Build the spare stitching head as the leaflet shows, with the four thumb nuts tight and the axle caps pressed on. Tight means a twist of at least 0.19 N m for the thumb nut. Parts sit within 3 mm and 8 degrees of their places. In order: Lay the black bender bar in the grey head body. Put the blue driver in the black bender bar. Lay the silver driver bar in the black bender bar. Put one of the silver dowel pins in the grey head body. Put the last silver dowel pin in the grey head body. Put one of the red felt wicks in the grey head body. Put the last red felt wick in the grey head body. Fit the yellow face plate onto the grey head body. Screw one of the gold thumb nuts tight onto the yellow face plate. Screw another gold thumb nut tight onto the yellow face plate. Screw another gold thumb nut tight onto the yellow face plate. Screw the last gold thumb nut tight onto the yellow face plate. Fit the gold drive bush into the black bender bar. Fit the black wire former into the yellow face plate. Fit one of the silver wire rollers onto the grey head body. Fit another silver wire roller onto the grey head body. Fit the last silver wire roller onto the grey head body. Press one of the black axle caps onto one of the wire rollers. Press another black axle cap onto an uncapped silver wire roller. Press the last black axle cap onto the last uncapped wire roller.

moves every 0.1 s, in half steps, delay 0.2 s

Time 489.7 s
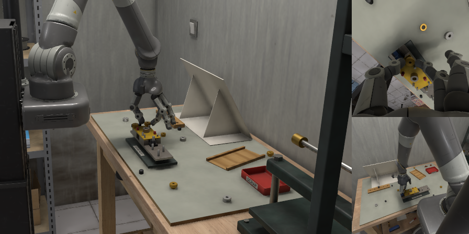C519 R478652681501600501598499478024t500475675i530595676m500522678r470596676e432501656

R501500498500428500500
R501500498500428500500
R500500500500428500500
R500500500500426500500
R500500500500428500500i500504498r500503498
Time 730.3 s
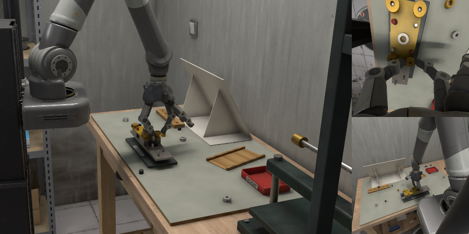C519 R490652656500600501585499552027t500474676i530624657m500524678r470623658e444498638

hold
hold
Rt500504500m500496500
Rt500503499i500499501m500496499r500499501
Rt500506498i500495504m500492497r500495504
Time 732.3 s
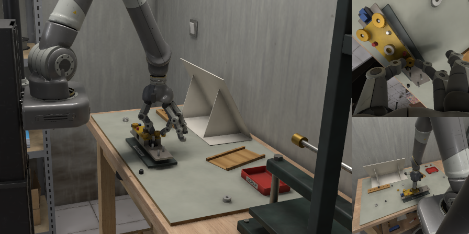C519 R488652655501600501594499467019t500477675i530596675m500520677r470596676e440498644

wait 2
Rt500507498m500490497
Rt500502499m500497499
Rt500499500m500501500
Rt500498500m500502500
Rt500498500
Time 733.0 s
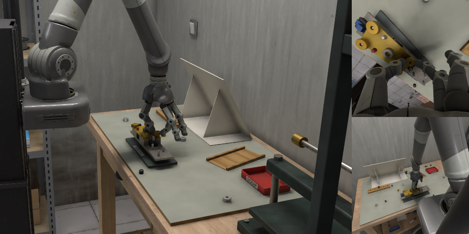C519 R488652655501600501591499458023t500475676i530595676m500522678r470595676e440498645

hold
R500500500500498500500
R500500500500490500500
R500500500500478500500
R500500500500464500500
R500500500500452500500
R501500498500440500500
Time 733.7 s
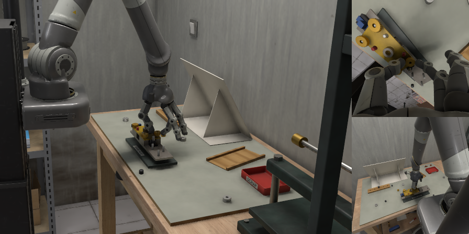C519 R488652655501600501595499470025t500475676i530595676m500523678r470595676e441498644

R501500498500434500500
R500498500500432500500i500514493m500501500r500514493
R500498500500432500500t500499500i500517491r500517491
R501500498500438500500i500515491r500515491
R501500498500448500500i500510493m500501500r500510493
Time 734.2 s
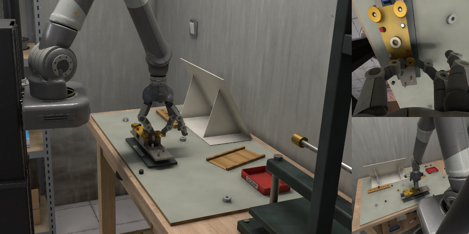C519 R489652656501600501597499524025t500474676i530598675m500523678r470598675e443498639

R500500500500460500500i500510492r500510492
R500500500500474500500i500510492r500510492
R500500500500488500500i500508494r500508494
Ri500505496r500505496
R500500500500500500500i500503498
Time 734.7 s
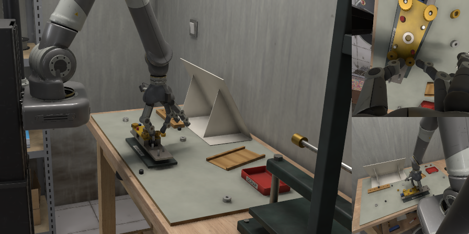C519 R490652657500600502576499565027t500474676i530619662m500524678r470619662e445497636

Rr500501499
Rt500504500i500501499m500496500r500501499
Rt500502499i500499501m500497499
Rt500505499i500497503m500492498r500496504
Rt500508497i500493506m500489496r500493506
R500500500500502500500t500509497i500492507m500488496r500493506
R500500500500510500500t500509497i500492506m500488496r500492506e494500511
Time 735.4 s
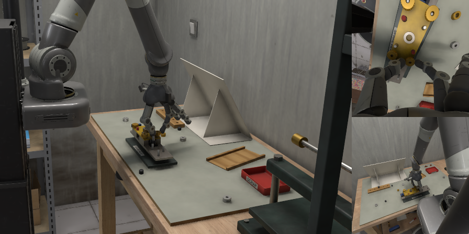C519 R490652656500600501575499566021t500476675i530623659m500520677r470622659e445497636

R500500500500522500500i500492506r500492506
R499498502500536500500i500492506m500488496r500492506
R500498500500548500500i500492505r500492505
R500500500500558500500i500495503r500493504
R499500502500566500500
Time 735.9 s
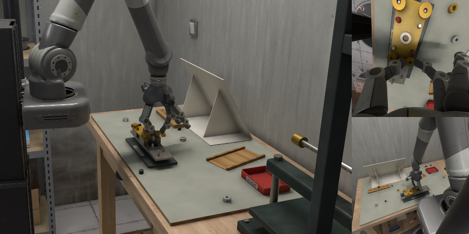C519 R490652656500600501588499548019t500477675i530611668m500519677r470611668e443498639

R499500502500568500500t500509497i500495502r500494503
R500500500500568500500i500495503r500493503
R500498500500562500500i500494503r500494503
R500500500500552500500i500494503r500494503
R500500500500540500500
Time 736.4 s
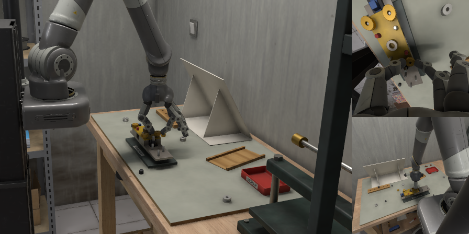C519 R489652655501600501599499485019t500477675i530602673m500520677r470600674e441498644

R500498500500526500500
R500500500500514500500i500497501
R500500500
hold
Rt500506499i500499500m500492498r500499500
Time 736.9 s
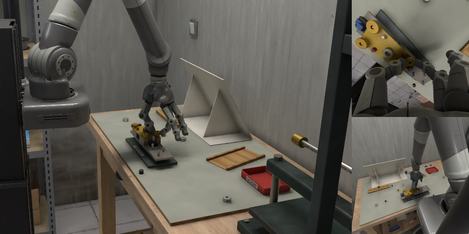C519 R488652655501600501591499458019t500477675i530596676m500520677r470595676e440499646

Rt500503500m500496499
Rt500501500m500498500
Rt500499500i500501500m500500499r500501500
Rt500498499m500501499
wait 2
R500500500500498500500
R500500500500488500500
R500500500500478500500t500501500
R500500500500464500500
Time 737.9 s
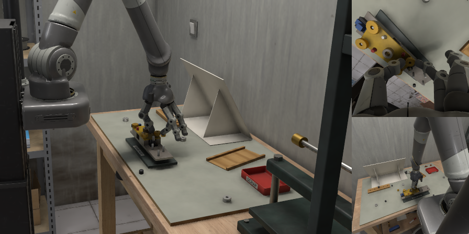C519 R488652655501600501592499460024t500475675i530595676m500522677r470595676e440498645

R500500500500452500500
R500498500500442500500
R500498500500434500500
R500500500500432500500
R500500500500432500500
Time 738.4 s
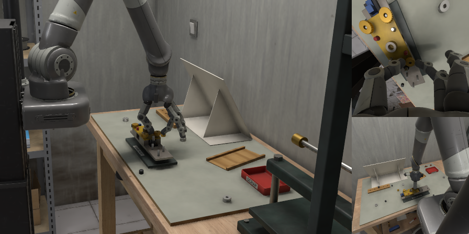C519 R489652655501600501600499497023t500475675i530595676m500522677r470595676e441498642

R500500500500438500500
R501500498500448500500
R501500498500462500500
R500500500500474500500
R500500500500486500500
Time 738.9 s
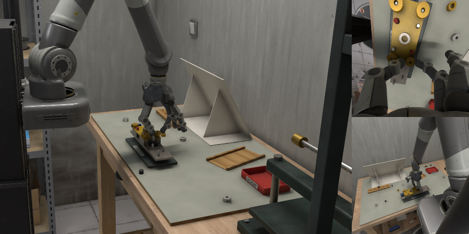C519 R490652656500600501581499559023t500475675i530595676m500522677r470595676e444497637

hold
hold
Rt500498501i500530481m500499501r500529481
Rt500501500i500529481m500499500
Rt500505499i500517489m500493498r500517489
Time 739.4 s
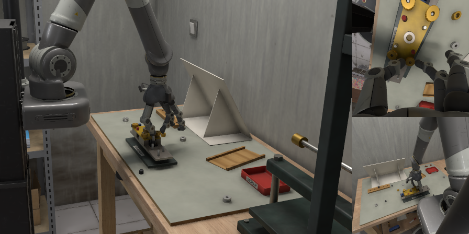C519 R490652656500600501575499566023t500475675i530596676m500522677r470596676e445497636

Rt500509498i500495504m500487496r500496503
R498500499500502500500t500509497i500492506r500492506
R498500499500510500500i500492506m500488496r500492506
R500500500500522500500t500508498i500492505m500487496r500492505
R499500502502536501500t500508498i500492505r500492505
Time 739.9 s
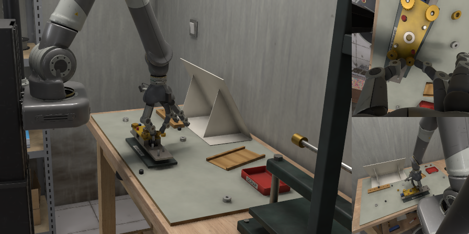C519 R490652656500600501577499564019t500477675i530614666m500520677r470614666e444497637

R500500500502548501500i500492505r500492505
R500500500500560500500i500492505r500492505
R499500502500566500500
R499500502500568500500
R500500500500568500500
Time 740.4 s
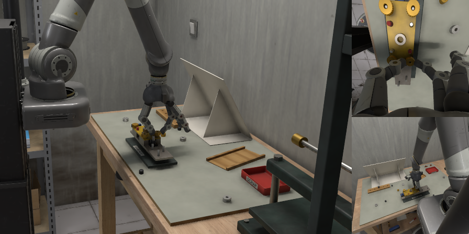C519 R490652656500600501595499531019t500477675i530603672m500519677r470604672e443498639

R500500500500562500500
R499500502500552500500
R500500500500540500500
R500500500500528500500
hold
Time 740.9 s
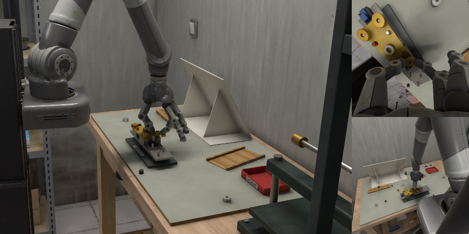C519 R488652655501600501594500467019t500477675i530600675m500520677r470600674e440498644

R500500500500502500500t500506498i500499500m500490496r500499500
Rm500491497
Rt500503499i500499500m500496498r500499500
Rt500502499m500497499
Rt500501500m500498500
Rt500499500m500499500
Rt500498500m500501500
Rt500498500m500501500
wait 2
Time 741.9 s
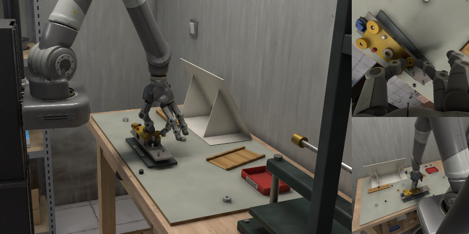C519 R488652655501600501591500459024t500475676i530598675m500522678r470599675e440498644

R500500500500490500500
R500500500500478500500
R500500500500464500500
R500500500500452500500
R500500500500442500500e505498491
R500500500500434500500
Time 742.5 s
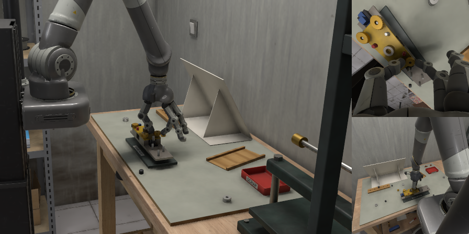C519 R488652655501600501597500474024t500474676i530598675m500522678r470599675e441498643

R500500500500432500500i500508496m500501500r500508496
R501500498500432500500
R500500500500438500500
R500500500500448500500i500510494m500501500r500509494
R500500500500462500500t500499500i500513491r500513491
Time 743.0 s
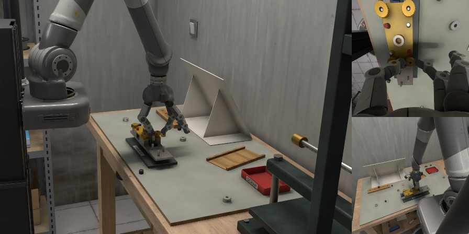C519 R490652656500600501591499542025t500474676i530605672m500523678r470605671e444498638

R500498500500474500500i500511492m500501500r500513490
R500498500500486500500i500509492r500511492
Ri500509492r500507494
Ri500508493
Ri500506495
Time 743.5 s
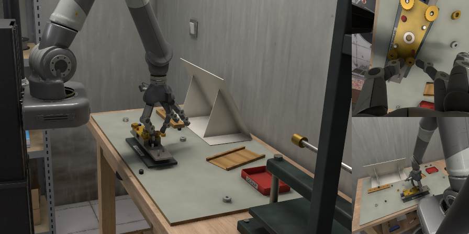C519 R490652656500600501576499566027t500474676i530617664m500524678r470620661e444497637

Rt500504500i500504496m500496500r500502499
Rt500502499i500502498m500497499r500501500
Rt500505499i500499501m500492498r500496503
Rt500501500i500501499m500498500r500499500
Rt500504499i500497502m500494498r500498501
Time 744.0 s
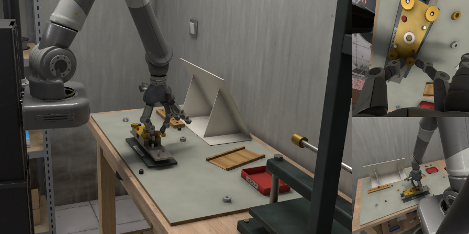C519 R490652656500600501576499565023t500475675i530624658m500522678r470624658e444497637

Rt500508498i500494505m500488496r500494505
R500500500500502500500t500509497i500493506m500486495
R500500500500510500500t500509497i500494504r500492506
R500500500500522500500i500495504r500492506
R500500500500536500500i500496503r500492505
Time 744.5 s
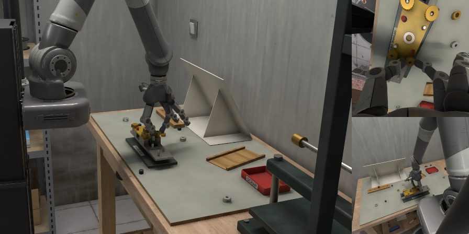C519 R490652656500600501576499565019t500477675i530615665m500520677r470618663e444497637

R500500500500548500500i500493504r500492505
R500500500500558500500i500496502r500492505
R500500500500566500500i500498501r500492505
R500500500500570500500i500495503r500492504
R500500500501568498500i500494504r500492504
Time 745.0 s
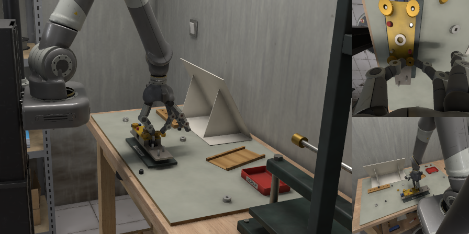C519 R490652656500600501595500531019t500477675i530606671m500519677r470606670e443498640

R500500500501560498500
R500500500500552500500
R500500500500540500500i500501499r500498501
R500500500500526500500
R500500500500512500500
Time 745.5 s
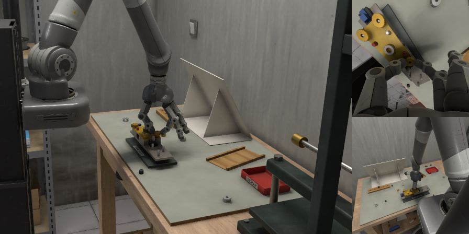C519 R488652655501600501594499466019t500477675i530601674m500519677r470596676e440498644

Ri500498501
R500500500500500500500
hold
Rt500507498m500490497
Rt500502499i500501500m500497499
Rt500499500i500501499m500501500
Rt500498500m500502500
Rt500498500
hold
R500500500500498500500
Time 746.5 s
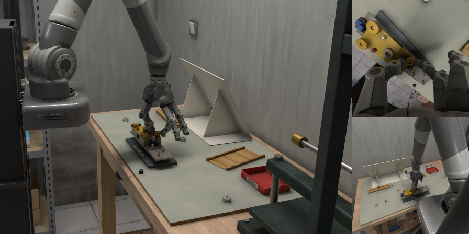C519 R488652655501600501591499458023t500475675i530600674m500522678r470595676e440498645

R500500500500490500500
R500500500500478500500t500501500
R500500500500464500500
R500500500500452500500
R500500500500442500500
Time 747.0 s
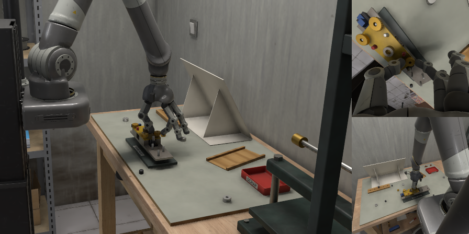C519 R488652655501600501597499474024t500475675i530601674m500522678r470595676e440498643

R500500500500434500500
R500500500500432500500
R500500500500434500500
R501500498500438500500
R501500498500448500500
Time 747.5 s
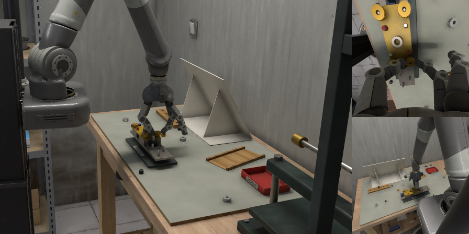C519 R490652656500600501593499536023t500475675i530601674m500522678r470595676e443498639

R500500500500462500500
R500500500500474500500
R500500500500486500500
hold
hold
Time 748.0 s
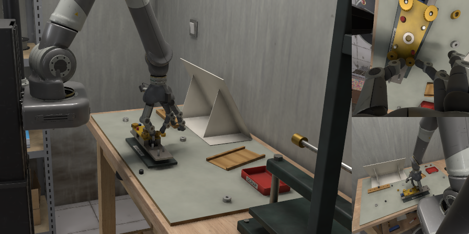C519 R490652657500600501576499565023t500475675i530601674m500522678r470595676e445497636

Rt500499500i500524483m500498500r500530481
Rt500503500i500522485m500496499r500528482
Rt500506498i500511493m500490497r500515490
Rt500509497i500493505m500487495r500494504
R498500499500502500500i500492506r500492506
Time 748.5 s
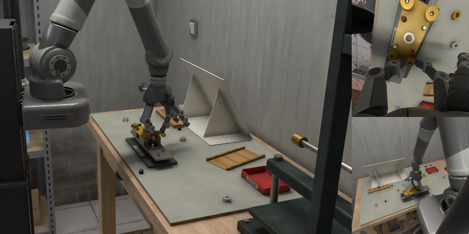C519 R490652657500600501576499565021t500476675i530621660m500520677r470620661e445497636

R498500499500510500500t500509498i500492506m500487496r500492505
R500500500500522500500i500492505r500492505
R500500500500536500500i500492505r500492505
R500500500500548500500i500493504r500492505
R500500500500558500500t500508497i500493504m500487495r500492505
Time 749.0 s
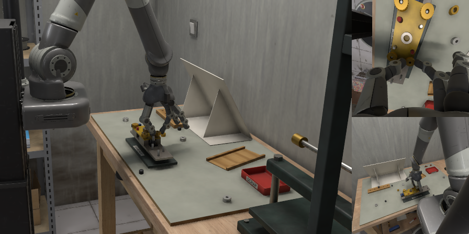C519 R490652656500600501586499551019t500477675i530607670m500520677r470607670e444497637

R500500500500566500500i500494503r500492504e487502523
R500500500500568500500e487502526
R500500500500566500500i500496502r500496502e488502521
R500500500500560500500i500496502r500497501
R500500500500552500500
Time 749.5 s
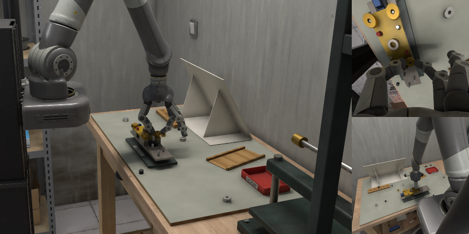C519 R489652655501600501600500491019t500477675i530599675m500520677r470596676e441498643

R500500500500540500500
R500500500500528500500
hold
R500500500501502498500
hold
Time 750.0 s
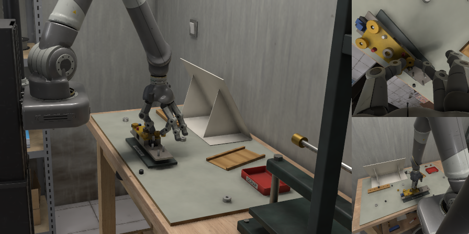C519 R488652655501600501591500459019t500477675i530596676m500520677r470594676e440498646

R500500500500500500500
hold
Rt500506498i500499500m500490497
Rt500502499m500497499
Rt500499500i500501500m500501500
Rt500498500i500501500m500502500
Rt500498500m500502500
hold
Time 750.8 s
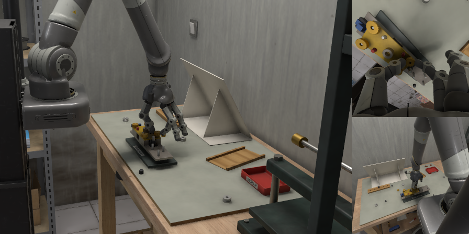C519 R488652655501600501591500459023t500475675i530596676m500522678r470594676e440498645

R500500500500498500500
R500500500500490500500i500508496m500501500r500509496
R500500500500478500500i500516491m500501500r500519490
R500500500500464500500t500499500i500521487m500501500r500520489
R501500498500452500500i500518487m500501500r500516489
R501500498500442500500i500510492r500512491
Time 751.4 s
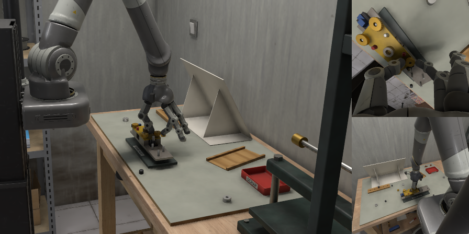C519 R488652655501600501597499475026t500474676i530611668m500523678r470611668e441498644

R500500500500436500500i500505496r500505496
R500500500500432500500i500505496r500505496
R500498500500432500500r500505496
R500498500500440500500i500504496r500504496
R500500500500448500500
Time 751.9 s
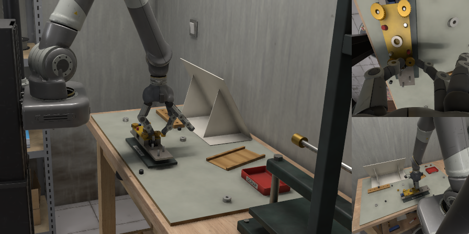C519 R490652656500600501593499536027t500474676i530622660m500524678r470621660e443498639

R500502500500460500500i500502498r500504497
R500500500500474500500r500505496
R498500499500488500500r500503497
hold
R500500500500500500500r500501499
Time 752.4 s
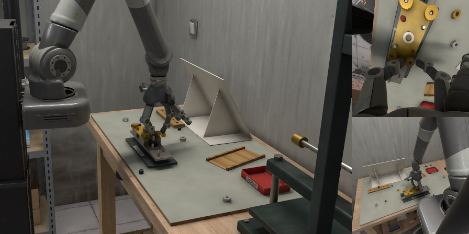C519 R490652656500600501576499565027t500474676i530625657m500524678r470625657e445497637

hold
Rt500503500m500496500r500502498
Rt500504500r500502498
Rt500501500m500499500
Rt500502499i500498501m500496498r500502498
Rt500506498i500493506m500490496r500498501
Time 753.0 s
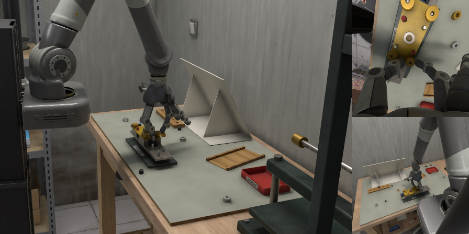C519 R490652656500600501576499565023t500476676i530625657m500522678r470622659e445497636

Rt500509497i500493506m500486495r500494505
R500500500500502500500i500492506r500492506
R500498500500510500500i500492506r500494504
R500498500500522500500i500492506r500496503
R500500500500536500500i500492505r500499500
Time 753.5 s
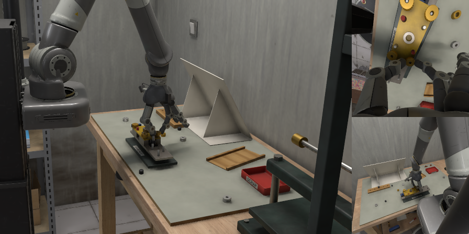C519 R490652656500600501578499562020t500477675i530614665m500520677r470609669e445497637

R498500499500548500500t500508497i500492505r500501499
R498500499500558500500i500492505
R500500500500566500500i500492505r500495503
R500498500500568500500i500492504
R500498500500566500500
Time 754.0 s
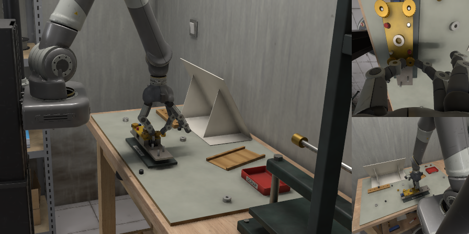C519 R489652655500600501598499518019t500477675i530602673m500520677r470607671e443498640

R500500500500560500500
R500500500500552500500i500497501r500498501
R500500500500540500500
R500500500500526500500
R500498500500512500500r500498501
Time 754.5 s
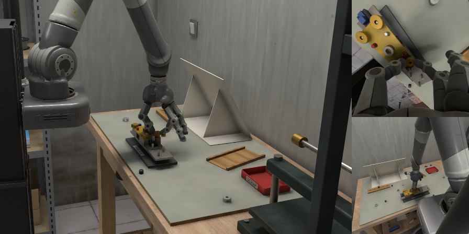C519 R488652655501600501593500464019t500477675i530595676m500520677r470602674e441498645

R500498500500504500500
R500500500
hold
Rt500506498m500491497r500499500
Rt500502499m500497499
R500500500501498498500t500499500m500501500r500501500
R500500500501490498500t500498500m500501500
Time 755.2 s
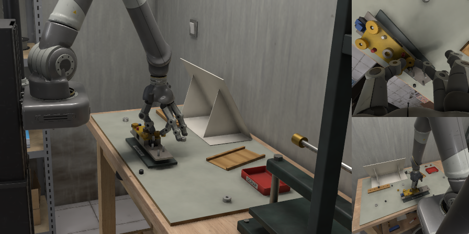C519 R488652655501600501591500459020t500477675i530595676m500520677r470599675e440498645

R500500500500478500500t500499500
R500500500500464500500
R500500500500452500500
R500500500500440500500
R500498500500434500500
